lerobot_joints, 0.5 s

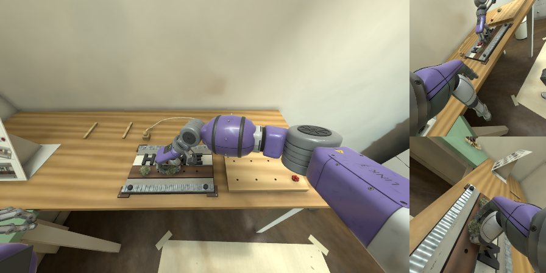R joints 92 12 -92 83 83 -46 -24, 442 138 11, 0 0 -100, -1 100 0, 34, tips 15 21 124, 24 70 125, 6 69 125, -10 43 55. L joints -32 33 72 122 96 -83 -52, 190 458 108, 0 0 -100, -86 50 0, 93, tips 15 8 124, 21 -98 127, 4 -102 125, -12 -103 122. Torso joints 441. Base. Head 0 47. Camera 162 0 501, 69 0 -73, 0 -100 0
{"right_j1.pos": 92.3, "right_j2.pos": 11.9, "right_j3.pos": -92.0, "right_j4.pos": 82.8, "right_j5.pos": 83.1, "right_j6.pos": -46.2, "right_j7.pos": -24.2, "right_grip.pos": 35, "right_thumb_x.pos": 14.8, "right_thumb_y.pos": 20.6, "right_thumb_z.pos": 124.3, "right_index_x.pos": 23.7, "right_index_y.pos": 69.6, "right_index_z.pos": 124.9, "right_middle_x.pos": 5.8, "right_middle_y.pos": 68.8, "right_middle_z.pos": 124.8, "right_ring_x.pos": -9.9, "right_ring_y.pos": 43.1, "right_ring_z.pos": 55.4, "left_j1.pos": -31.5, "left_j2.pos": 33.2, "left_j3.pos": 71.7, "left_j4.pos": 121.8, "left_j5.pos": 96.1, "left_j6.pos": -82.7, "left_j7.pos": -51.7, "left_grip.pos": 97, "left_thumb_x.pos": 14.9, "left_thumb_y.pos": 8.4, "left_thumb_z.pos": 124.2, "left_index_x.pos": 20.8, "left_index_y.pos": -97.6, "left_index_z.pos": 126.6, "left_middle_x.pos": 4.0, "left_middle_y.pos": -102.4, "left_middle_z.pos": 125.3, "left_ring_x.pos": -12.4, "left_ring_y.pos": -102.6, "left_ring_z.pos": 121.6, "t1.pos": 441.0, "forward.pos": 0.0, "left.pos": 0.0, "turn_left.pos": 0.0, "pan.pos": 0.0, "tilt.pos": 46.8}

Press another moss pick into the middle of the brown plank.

{"right_j1.pos": 92.2, "right_j2.pos": 12.0, "right_j3.pos": -91.9, "right_j4.pos": 82.8, "right_j5.pos": 83.0, "right_j6.pos": -46.2, "right_j7.pos": -24.2, "right_grip.pos": 37, "right_thumb_x.pos": 14.4, "right_thumb_y.pos": 19.3, "right_thumb_z.pos": 124.3, "right_index_x.pos": 23.7, "right_index_y.pos": 70.5, "right_index_z.pos": 124.9, "right_middle_x.pos": 5.9, "right_middle_y.pos": 70.0, "right_middle_z.pos": 124.8, "right_ring_x.pos": -9.9, "right_ring_y.pos": 42.8, "right_ring_z.pos": 55.6, "left_j1.pos": -31.5, "left_j2.pos": 33.2, "left_j3.pos": 71.7, "left_j4.pos": 121.8, "left_j5.pos": 96.2, "left_j6.pos": -82.7, "left_j7.pos": -51.6, "left_grip.pos": 97, "left_thumb_x.pos": 14.7, "left_thumb_y.pos": 8.8, "left_thumb_z.pos": 124.0, "left_index_x.pos": 21.0, "left_index_y.pos": -101.2, "left_index_z.pos": 125.5, "left_middle_x.pos": 4.0, "left_middle_y.pos": -102.6, "left_middle_z.pos": 125.3, "left_ring_x.pos": -12.5, "left_ring_y.pos": -102.9, "left_ring_z.pos": 121.5, "t1.pos": 440.7, "forward.pos": -0.1, "left.pos": 0.2, "turn_left.pos": 0.0, "pan.pos": 0.0, "tilt.pos": 46.8}
